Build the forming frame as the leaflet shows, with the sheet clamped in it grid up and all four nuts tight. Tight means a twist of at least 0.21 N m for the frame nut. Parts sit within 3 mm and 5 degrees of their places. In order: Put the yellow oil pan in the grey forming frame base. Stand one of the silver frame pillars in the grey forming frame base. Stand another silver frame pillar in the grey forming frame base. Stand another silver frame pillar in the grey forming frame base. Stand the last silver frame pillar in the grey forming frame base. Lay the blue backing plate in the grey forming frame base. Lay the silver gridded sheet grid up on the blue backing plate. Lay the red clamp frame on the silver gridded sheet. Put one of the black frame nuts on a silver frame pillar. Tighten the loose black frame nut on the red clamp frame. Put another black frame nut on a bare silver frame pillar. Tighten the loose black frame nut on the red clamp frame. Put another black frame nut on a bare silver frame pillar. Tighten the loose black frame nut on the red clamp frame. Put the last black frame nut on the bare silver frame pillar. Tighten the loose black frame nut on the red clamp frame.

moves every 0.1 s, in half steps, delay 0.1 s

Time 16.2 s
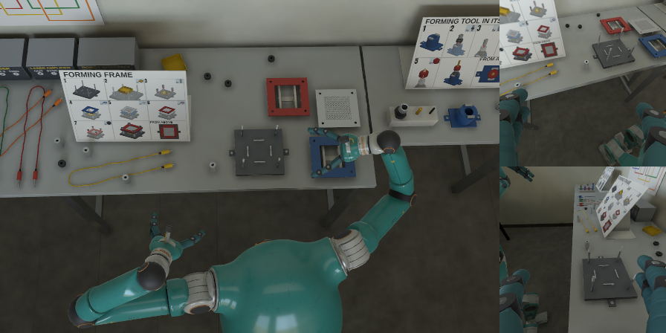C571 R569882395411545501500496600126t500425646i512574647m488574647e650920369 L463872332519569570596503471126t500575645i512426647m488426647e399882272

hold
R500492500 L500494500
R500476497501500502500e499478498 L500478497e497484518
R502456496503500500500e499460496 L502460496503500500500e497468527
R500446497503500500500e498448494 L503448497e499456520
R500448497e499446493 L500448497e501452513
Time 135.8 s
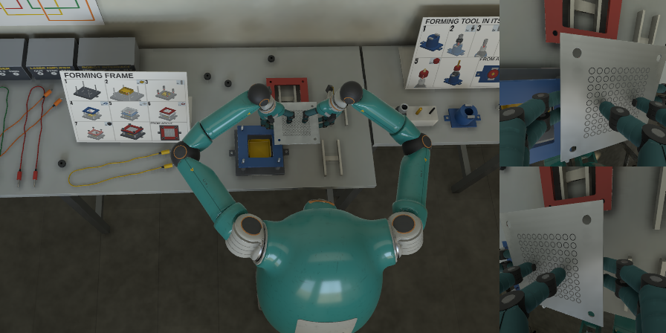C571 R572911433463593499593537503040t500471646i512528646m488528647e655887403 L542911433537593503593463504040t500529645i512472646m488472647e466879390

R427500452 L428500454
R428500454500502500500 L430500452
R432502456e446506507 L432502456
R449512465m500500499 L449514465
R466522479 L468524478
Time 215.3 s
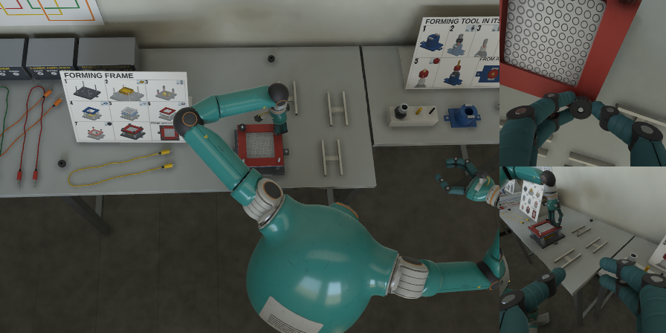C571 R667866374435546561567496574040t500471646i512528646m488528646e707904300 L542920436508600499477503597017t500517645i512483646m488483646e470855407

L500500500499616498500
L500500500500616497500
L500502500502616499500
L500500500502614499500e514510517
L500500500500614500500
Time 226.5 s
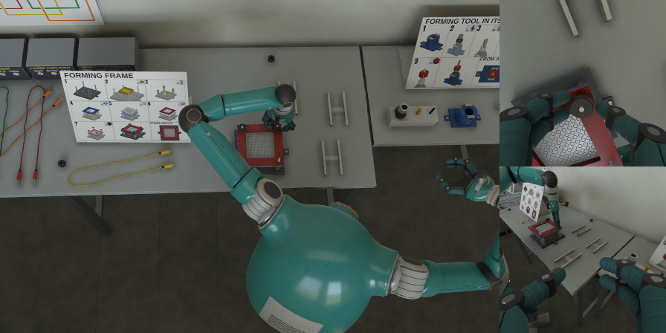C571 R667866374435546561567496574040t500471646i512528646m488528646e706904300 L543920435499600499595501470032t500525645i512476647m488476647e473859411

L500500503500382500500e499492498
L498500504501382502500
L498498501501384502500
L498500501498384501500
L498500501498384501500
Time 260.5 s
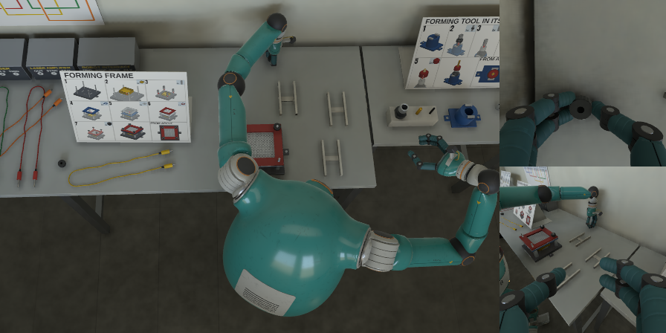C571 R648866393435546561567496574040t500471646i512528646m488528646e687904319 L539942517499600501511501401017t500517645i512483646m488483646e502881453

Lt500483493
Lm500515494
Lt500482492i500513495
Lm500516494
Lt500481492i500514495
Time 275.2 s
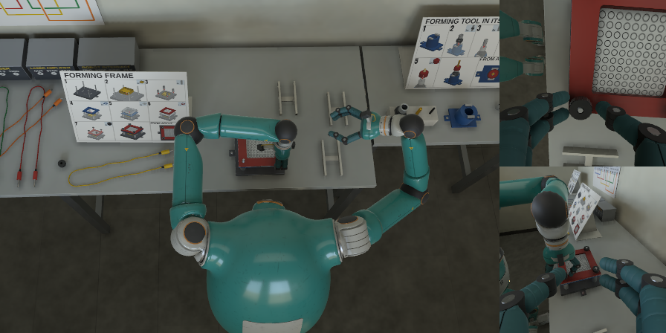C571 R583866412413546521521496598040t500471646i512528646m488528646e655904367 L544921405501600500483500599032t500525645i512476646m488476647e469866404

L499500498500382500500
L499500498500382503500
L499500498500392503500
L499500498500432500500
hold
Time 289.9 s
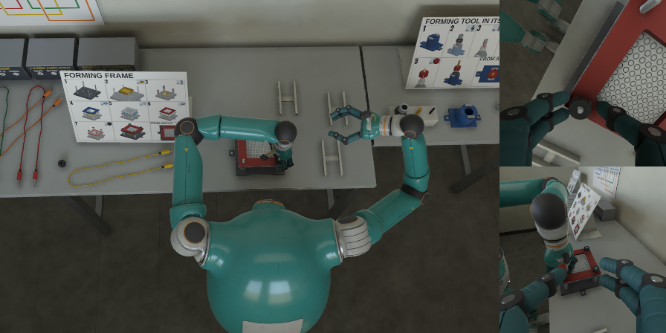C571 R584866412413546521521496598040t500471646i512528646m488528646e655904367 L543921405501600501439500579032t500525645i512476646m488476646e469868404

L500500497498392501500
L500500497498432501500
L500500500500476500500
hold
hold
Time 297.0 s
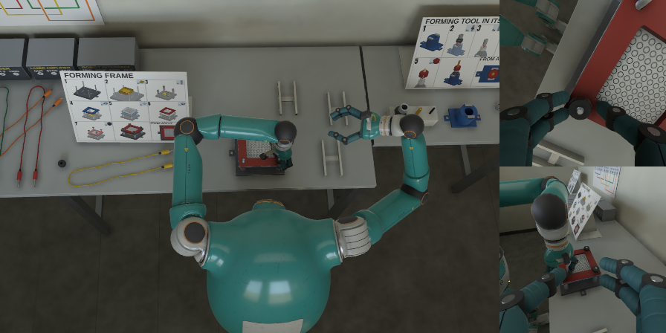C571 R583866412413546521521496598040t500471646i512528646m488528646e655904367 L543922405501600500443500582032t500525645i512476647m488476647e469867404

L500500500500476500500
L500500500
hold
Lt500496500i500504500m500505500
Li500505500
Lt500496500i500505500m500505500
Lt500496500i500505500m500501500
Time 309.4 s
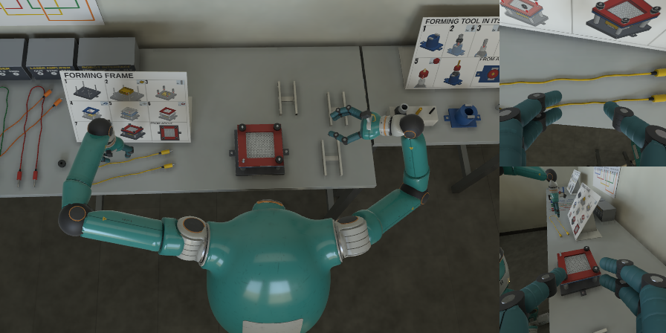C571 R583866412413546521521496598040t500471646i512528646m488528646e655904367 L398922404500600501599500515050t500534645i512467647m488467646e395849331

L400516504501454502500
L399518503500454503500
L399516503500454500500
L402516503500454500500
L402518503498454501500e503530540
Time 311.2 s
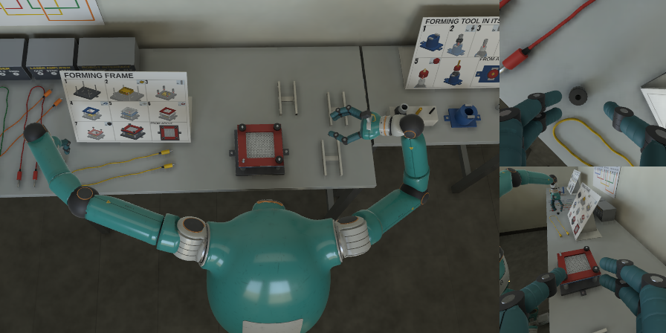C571 R583866412413546521521496598040t500471646i512528646m488528646e655904367 L347933404499600501556500583050t500534645i512467647m488467646e396865347

hold
L500510500
L499520498
L497526497
L496528498498498501500
L497526500
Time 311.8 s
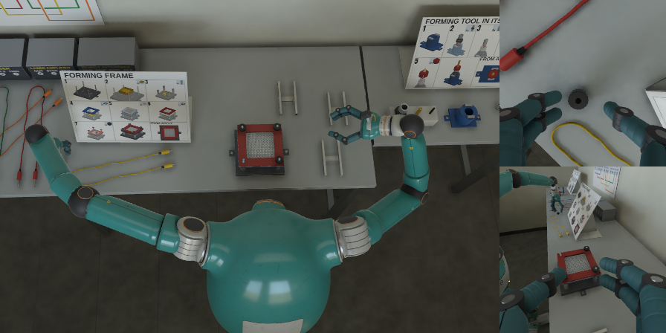C571 R583866412413546521521496598040t500471646i512528646m488528646e655904367 L347937403499600500557500582050t500534645i512467647m488467646e396866348

L499522498
hold
hold
hold
Lt500495500i500505500m500504500
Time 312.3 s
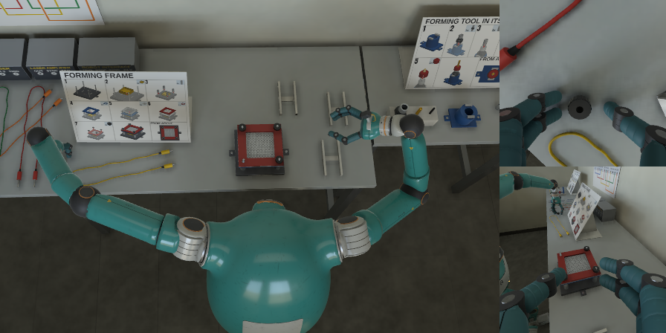C571 R583866412413546521521496598040t500471646i512528646m488528646e655904367 L347941403498600500556501583050t500534645i512467646m488467646e396868348

L500500500
Lt500495500i500505500m500504500
Lt500495500i500505500m500504500
Lt500495500i500505500m500504500
Lt500495500i500505500m500504500
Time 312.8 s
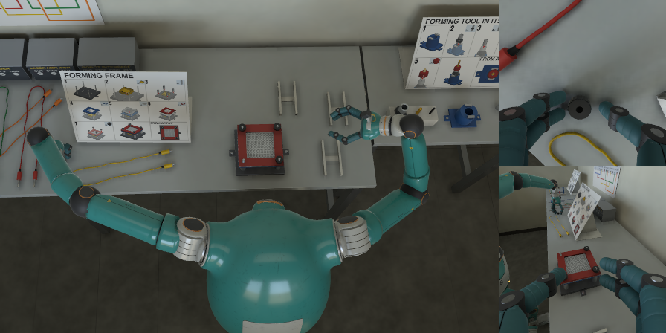C571 R583866412413546521521496598040t500471646i512528646m488528646e655904367 L347941403498600500556501583038t500528645i512473647m488472646e396868348

Lt500495500i500505500m500504500
Lt500495500i500505500m500504500
Lt500495500i500505500m500504500
Lt500495500i500505500m500504500
Lt500495500i500505500m500504500
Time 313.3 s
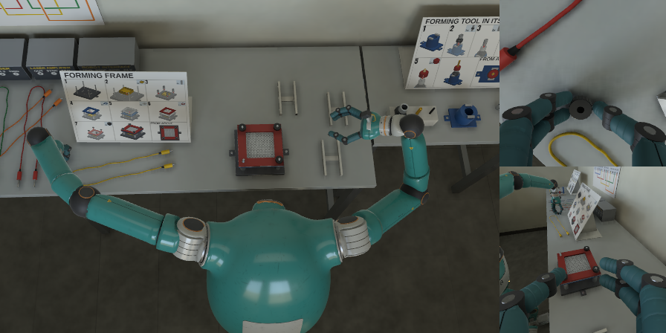C571 R583866412413546521521496598040t500471646i512528646m488528646e655904367 L347941403498600500556501583024t500520645i512480647m488478646e396868348

Lt500495500i500505500m500504500
Lt500501500i500499500m500504500
Lt500495498i500504498m500503499
L500502500t500487494i500510496m500508497
Lt500480491i500515494m500512495
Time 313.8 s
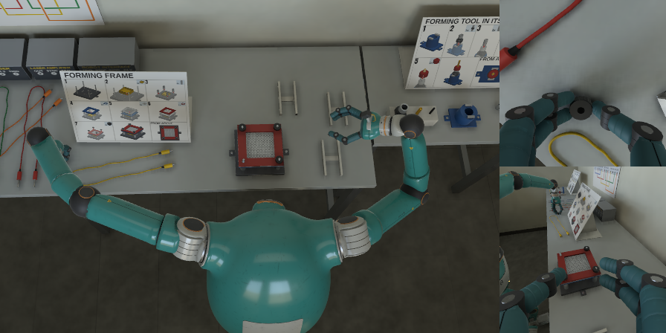C571 R583866412413546521521496598040t500471646i512528646m488528646e655904367 L347941403498600500556501583020t500518646i512482646m488481646e396868348

Lt500485494i500512496m500510497
hold
Lm500510497
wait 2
L500482500
L504460502
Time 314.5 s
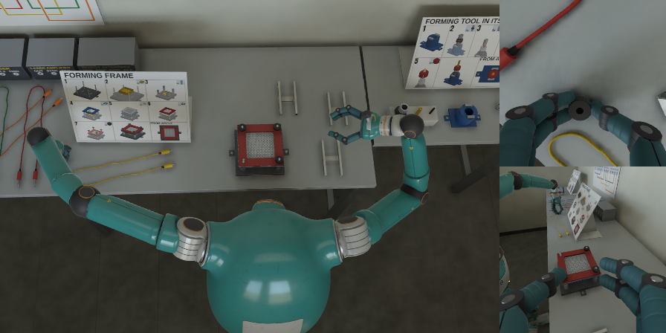C571 R583866412413546521521496598040t500471646i512528646m488528646e655904367 L347941403498600500556501583018t500516645i512483646m488481646e396868348

L527448500500492500500
L554448498500482500500
L577454497500474500500i500513495m500511496
L592462497500468500500t500485494i500514495m500512496
L600470496499466498500t500483493i500515495m500514495
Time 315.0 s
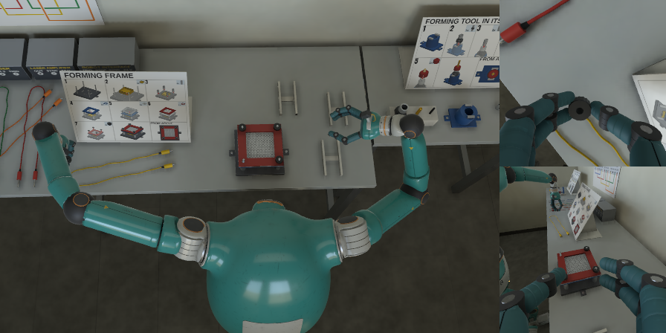C571 R583866412413546520521496598040t500471646i512528646m488528646e655904367 L357929403498600500546501589018t500516645i512483646m488481646e395858340

L601472497499466498500t500481492i500517494m500515495
L602474499499466498500
L601476497499464498500
L601480497499464498500
L602482496499464498500
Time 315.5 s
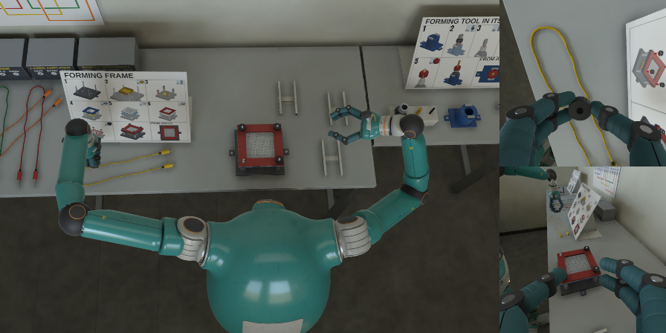C571 R583867412413546520521496598040t500471646i512528646m488528646e655904367 L385922403498600500515500599017t500516645i512483646m488481646e395850331

L601484497499464498500
L602486499502464499500
L601488497500466500500
L601486497499464498500
L602486499500464497500
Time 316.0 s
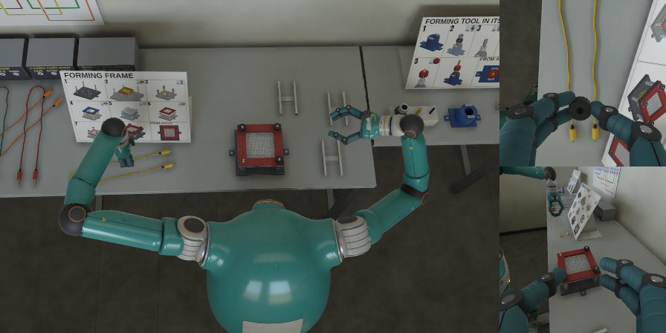C571 R583866412413546520521496598040t500471646i512528646m488528646e655904367 L413918403498600501481499598017t500516645i512483646m488481646e396849332

L601488497499464498500
L602488496500464500500e506514550
L601488497500464500500e510518560
L602484499500464500500e514520568
L601486497499464498500
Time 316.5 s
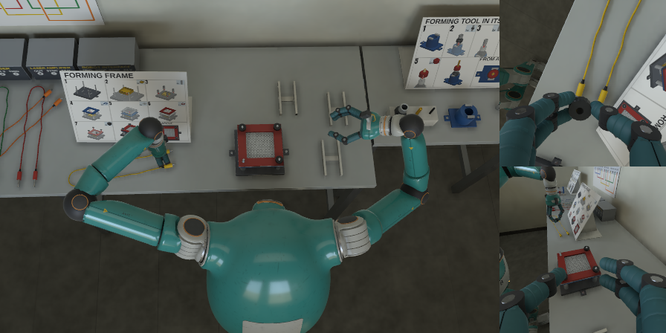C571 R583866412413546520521496598040t500471646i512528646m488528646e655904367 L442914403498600501450498587017t500516645i512483646m488481646e397854344

L601488500500464497500
L601488500502464499500
L602490499500464500500
L602492499500464500500
L602496499500464500500
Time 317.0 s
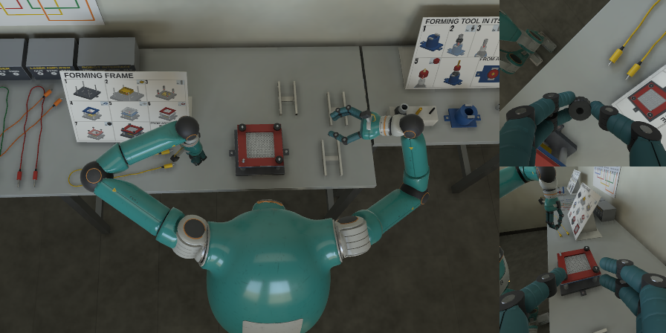C571 R583866412413546521521496598040t500471646i512528646m488528646e655904367 L470911403499600501424499565017t500516645i512483646m488481646e406859367

L604500497500464497500
L604502497500464497500e577500573
L601504497502464499500
L595504500500466500500
L582506500500470500500
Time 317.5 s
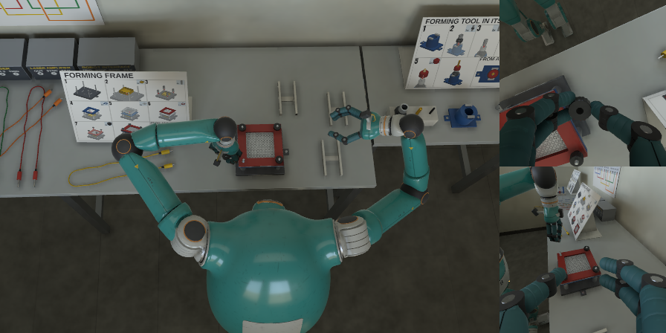C571 R583867412413546520521496598040t500471646i512528646m488528646e655904367 L499911402499600501407499536017t500516645i512483646m488481646e427860389

L554512498500480497500
L526514499500492497500
L507510499
hold
hold
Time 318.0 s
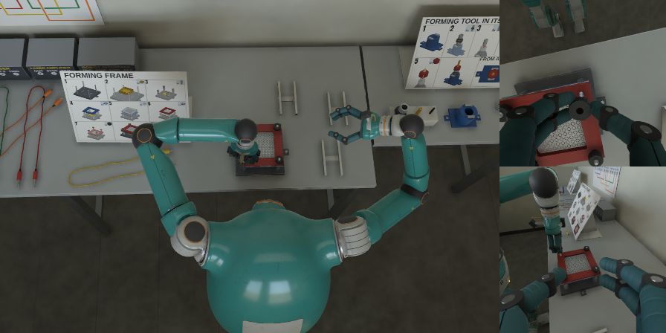C571 R583866412413546521521496598040t500471646i512528646m488528646e655904367 L512914402500600501402499521017t500516645i512483646m488481646e439862396

hold
L500502500506498500500
L499506498511498501500e497490497
L500508497511500501500e498456491
L499510498511500501500e500424484
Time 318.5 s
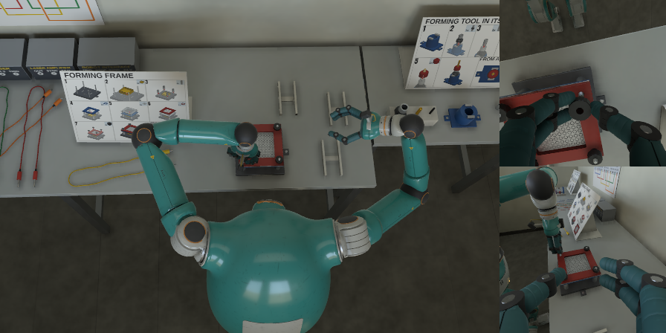C571 R583866412413546521521496598040t500471646i512528646m488528646e655904367 L512915402499600506402498520017t500516645i512483646m488481646e438861396

L499512498e502440487
L497510500e501468492
L497510500e505484496
L500506500500498500500m500515494e502492499
Le503496500
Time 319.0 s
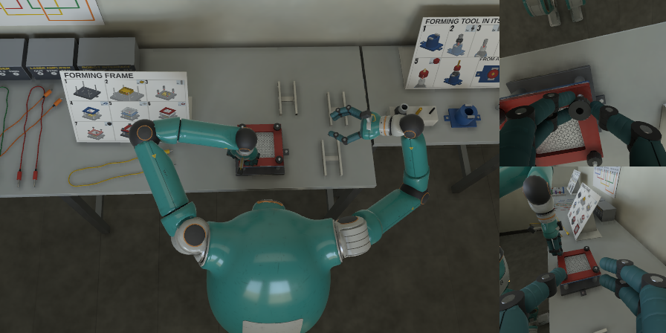C571 R583867412413546520521496598040t500471646i512528646m488528646e655904367 L512917402499599510402497520017t500516645i512483646m488481646e439848393

hold
hold
Lt500487495i500512496m500511496
L500502500i500511496m500510496
L500510500t500487495e505482496
L500518500e510468494
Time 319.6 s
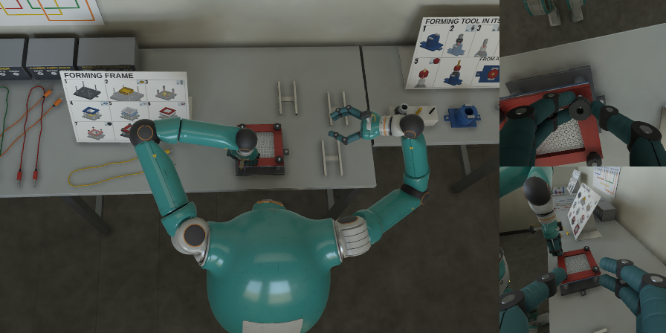C571 R583866412413546521521496598040t500471646i512528646m488528646e655904367 L512918402499599510402497520017t500517645i512483646m488481646e439848393

L500514500e508470493
L500510500500502500500e506486498
L500504500500506500500t500486494i500512496m500511496e502494499
L497504500500514500500t500483493i500513496m500513496
L497504500500530500500t500481492i500515495m500514495
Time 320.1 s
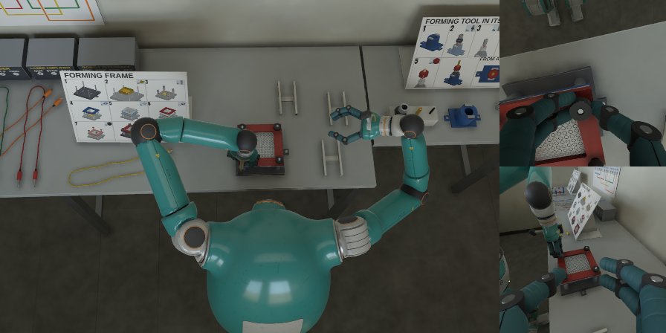C571 R584867412413546520521496598040t500471646i512528646m488528646e655904367 L512920402500599511402497522017t500517645i512484646m488481645e441842392

L498504501498550501500t500480491i500515494m500515494
L497504503498580501500
L498502504500606500500e476516494
L498502504499616498500
L500502506499616498500
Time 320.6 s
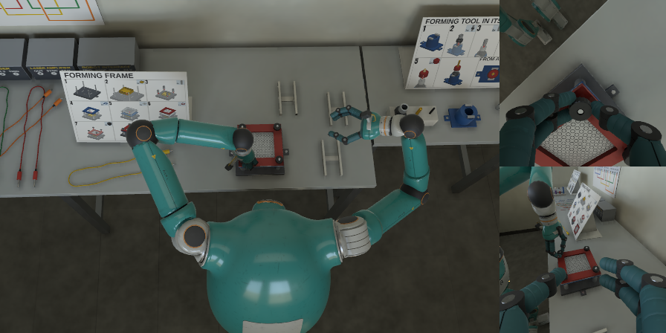C571 R584866412413546521521496598040t500471646i512528646m488528646e655904367 L512920403505599509432497573017t500517645i512484646m488482645e437845391

L501502504502616499500e489518499
L501502504502618499500
L502502506499616498500
L504502505499616498500e505518509
L504502505502616499500
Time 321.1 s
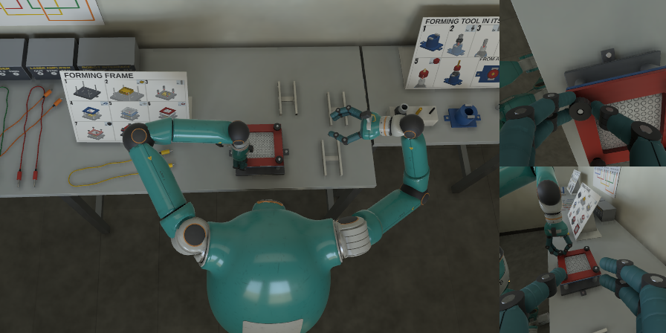C571 R584866412413546521521496598040t500471646i512528646m488528646e655904367 L512921404510599499534497594017t500517645i512484646m488482645e434850391

L505500503502616499500
L504500502502616499500
L504500502500618497500e522512513
L506500500499618498500
L506500500500616500500
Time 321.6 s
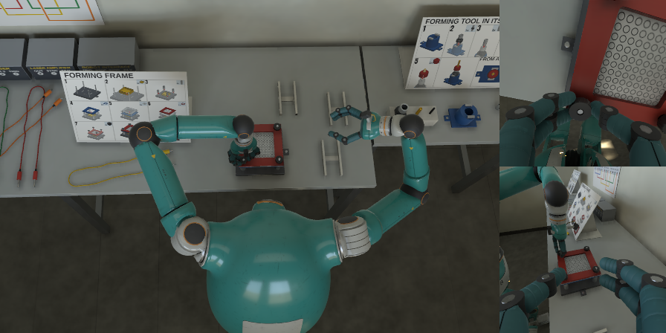C571 R583866412413546521521496598040t500471646i512528646m488528646e655904367 L513921404504599491599497513017t500516645i512484646m488481645e438854395

L504500499502616499500e523510512
L504500499500616497500
L503500497500616497500
L502500499500616500500e514504507
L502500499500616500500
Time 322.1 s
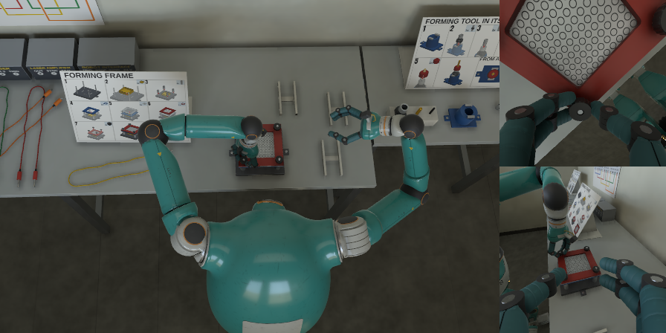C571 R583866412413546521521496598040t500471646i512528646m488528646e655904367 L513921403494600492557497418017t500516645i512484646m488481645e444858398

L500500497500616500500
L499500498500616497500e497502500
L499500498500618497500
L497500500500618500500
L497500500500616500500
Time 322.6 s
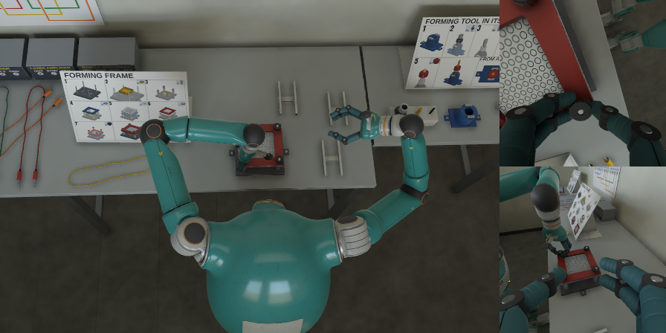C571 R583867412413546520521496598040t500471646i512528646m488528646e655904367 L513921402491600502452497412017t500517645i512484645m488482645e444858398

L496500501500616500500t500483492i500513496m500513496e481504493
L496500501500608500500t500481492
L498500501500568500500t500483493i500512496m500512496
Lt500483492i500514495m500514495
L500500500500504500500t500487495i500510497m500510497
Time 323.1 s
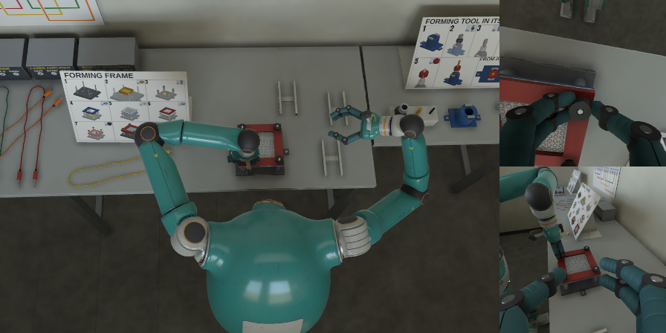C571 R583866412413546521521496598040t500471646i512528646m488528646e655904367 L512921402496599509401497487017t500516645i512483646m488481646e440860397

hold
Lt500490496i500508498m500508498
L501500502497496500500t500496498i500503499m500503499
L500500503496490498500t500501500i500499500m500499500
L500500503495478497500t500502500i500498500m500498500
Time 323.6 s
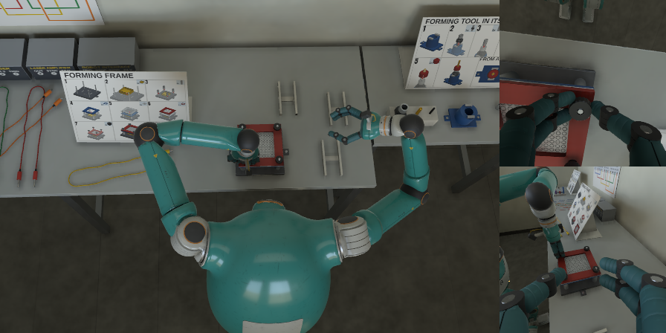C571 R583866412413546521521496598040t500471646i512528646m488528646e655904367 L512921402496600509401497488018t500517645i512483646m488481646e440860397

L500498503495464497500t500503500i500497500m500497500
L501498502495432497500t500503500i500496500m500496500
L501500502496400495500t500505500i500495500e502492499
L502500499496386495500m500499500
L500498500499384496500i500498500
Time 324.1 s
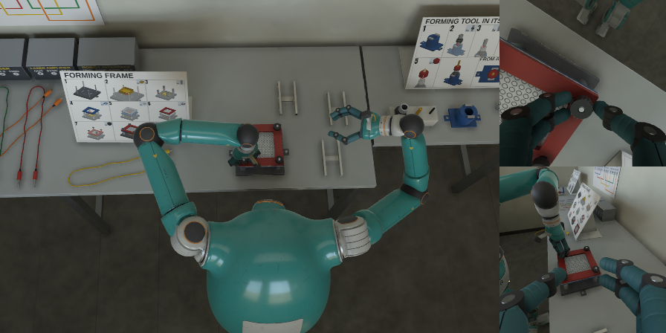C571 R583867412413546521521496598040t500471646i512528646m488528646e655904367 L512921403498600502420500440028t500522646i512478646m488477646e440860396

L502500499500384497500
L503500500499384498500m500500501e502488499
L503500500500384500500
L501500502500384500500
L503500500500384500500
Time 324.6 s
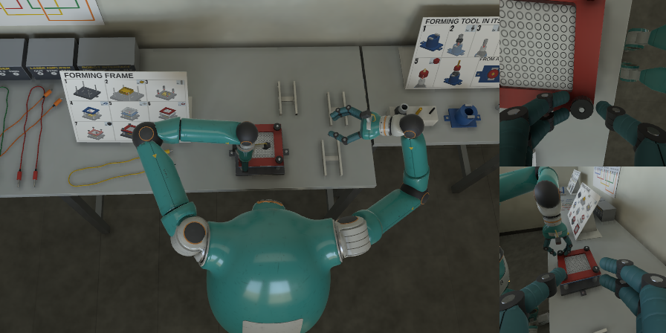C571 R583867412413546520521496598040t500471646i512528646m488528646e655904367 L513920403499600500517500402031t500525646i512476646m488476647e439858396

L501500502500384500500e504486499
L501500502498382501500
L501500502498384501500
L501500502501384502500
L500500503501384502500
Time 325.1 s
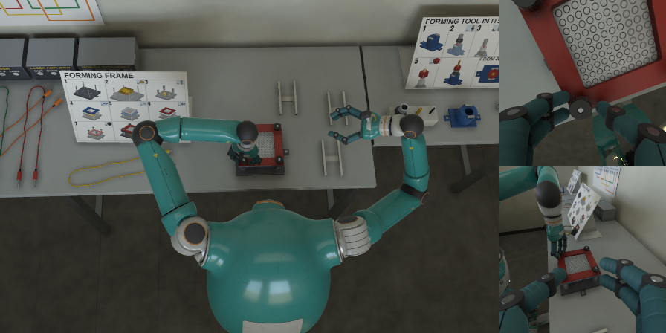C571 R584866412413546521521496598040t500471646i512528646m488528646e655904367 L513920403500600499596500471031t500525646i512476646m488476647e440855396

L500500503501382502500e499484496
L498500501500384500500
L498500501500384500500
L498502501498384501500
L498498501501382502500e503484497
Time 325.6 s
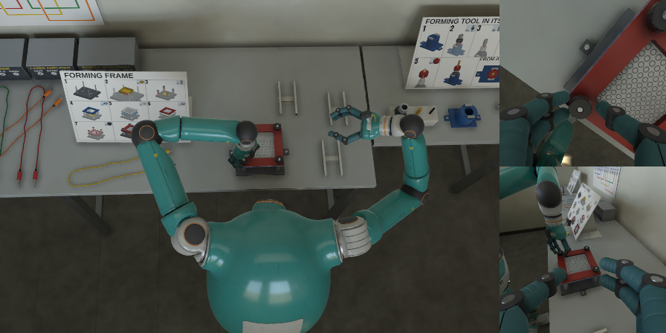C571 R584867412413546520521496598040t500471646i512528646m488528646e655904367 L513921403501600500570500572031t500525646i512476646m488476647e440853395

L497500500501384502500
L497500500500384500500e500480494
L497500500500384500500
L497500500500384500500
L499500498500384500500
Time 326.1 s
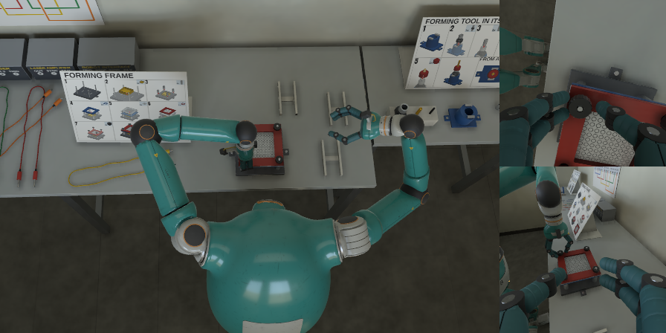C571 R583866412413546521521496598040t500471646i512528646m488528646e655904367 L512920404501600501467500594031t500525646i512476646m488476647e440848394

L499500498498384501500
L499500498498392501500
L499500498500432500500e505486496
L500500497500474500500
L500500500
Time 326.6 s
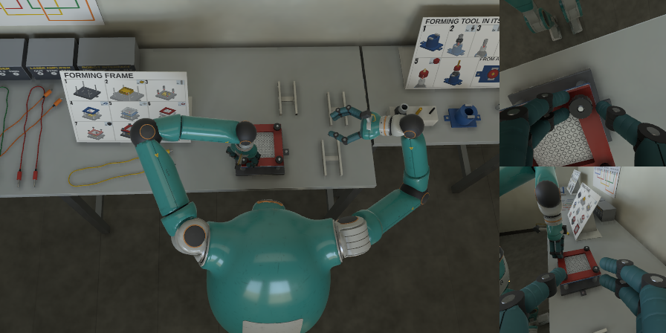C571 R583866412413546520521496598040t500471646i512528646m488528646e655904367 L512920403501600501404500529031t500525646i512476646m488476647e440845393

hold
Lt500496500i500504500m500505500
L500500500500502500500t500489500i500511500m500506500
L500500500500504500500t500495500m500506500
L500500500500504500500t500495500i500501500m500506500
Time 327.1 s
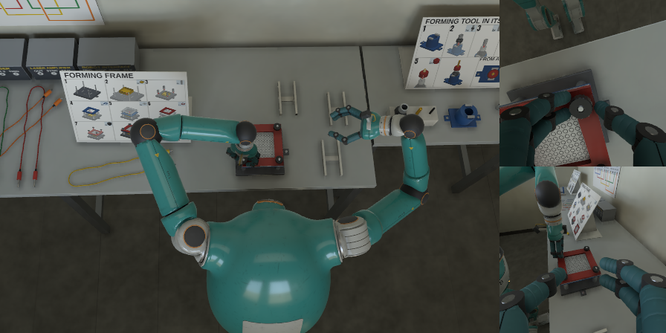C571 R583867412413546520521496598040t500471646i512528646m488528646e655904367 L512920403500600500404500527024t500521646i512479647m488480647e440845393

L500500500500504500500t500497499i500502499m500502499
L500500500500508500500t500491497i500506498m500505498
L500500500500518500500t500487495i500511496m500508496
L501500502500554500500
L501500502500594500500i500510497m500508497
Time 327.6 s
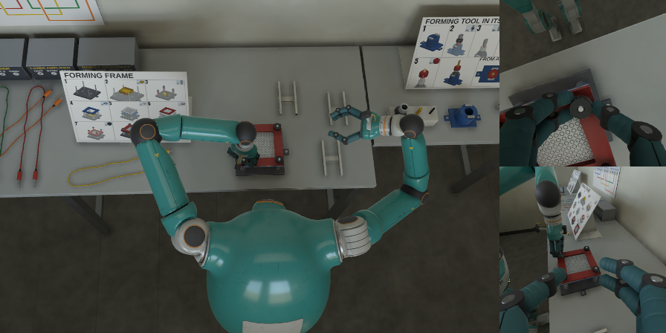C571 R583867412413546520521496598040t500471646i512528646m488528646e655904367 L512920403500600500406500535019t500518646i512482647m488482647e440845393

L501500502502614499500
L501500502500618497500t500488495m500508497e498508501
L501498502499616498500t500487495i500511496m500510497
L503498500500616500500t500485494i500512496m500511497
L503500500502618499500i500513496m500512496
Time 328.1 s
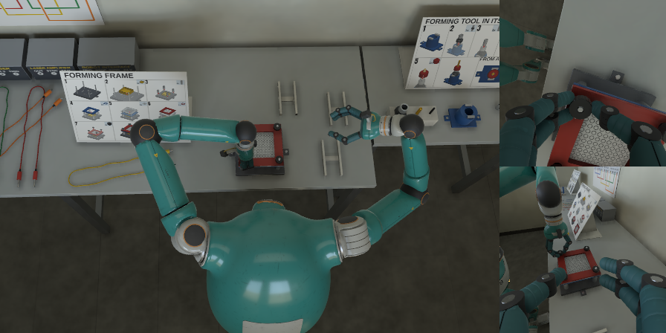C571 R583867412413546520521496598040t500471646i512528646m488528646e655904367 L512921404501600500479500598018t500517645i512482647m488482646e440849394

L503500500502618499500t500485494
L503498500500616500500e501512504
L503498500500616500500
L502500499499616498500e498506501
L502498499499616498500
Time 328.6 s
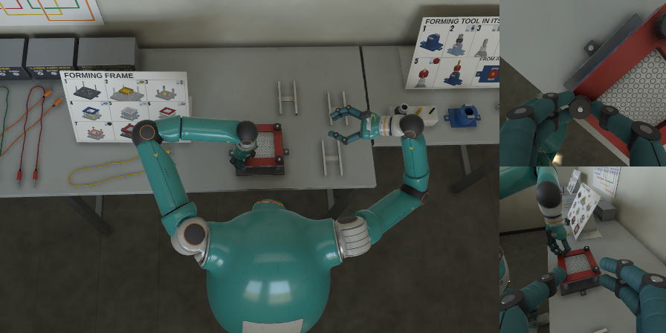C571 R583867412413546521521496598040t500471646i512528646m488528646e655904367 L513921403500600500578500563018t500517645i512482647m488482647e440853395

L502498499500618500500
L500500500502618499500
L500498500500616497500e497508500
L499498498499616498500
L500500500500618500500
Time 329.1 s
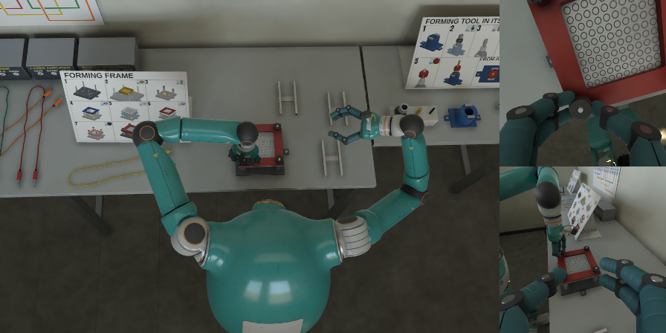C571 R583866412413546521521496598040t500471646i512528646m488528646e655904367 L513921403500600500591500459017t500517645i512483647m488482647e440856396

L498500501500616500500e498508501
L498498501499616498500
L498498501499616498500
L498500501500616497500e496508498
L498498501502618499500
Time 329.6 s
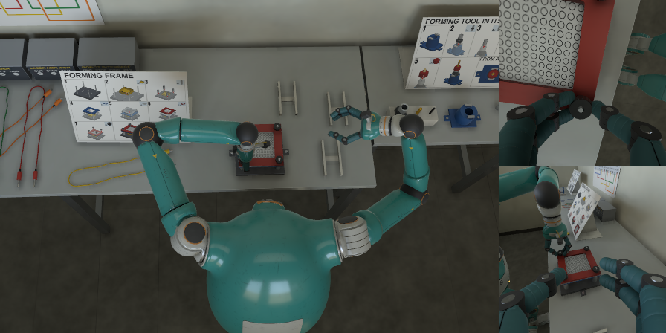C571 R583867412413546520521496598040t500471646i512528646m488528646e655904367 L512921402499600500505500400017t500517646i512483647m488483647e439859396

L498498501500618500500
L500500503500616500500
L498498504499616498500e497504500
L500498503500608500500
L500498503500568500500
